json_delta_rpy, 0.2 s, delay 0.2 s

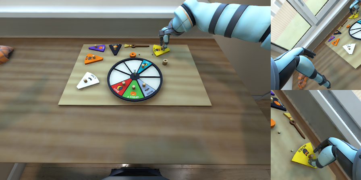R 747 -133 816, 1 0 -100, 98 18 1, 13, tips 13 21 104, 13 58 105, 5 36 62. L 454 365 1041, 0 0 -100, -100 0 0, 81, tips 13 10 103, 18 -89 104, 3 -90 105. Base. Head 0 35. Camera 269 1 1155, 54 0 -84, 0 -100 0

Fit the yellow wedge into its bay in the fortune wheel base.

{"right": {"position": {"x": 0.8, "y": -0.1, "z": -0.9}, "grip": 0.17}}
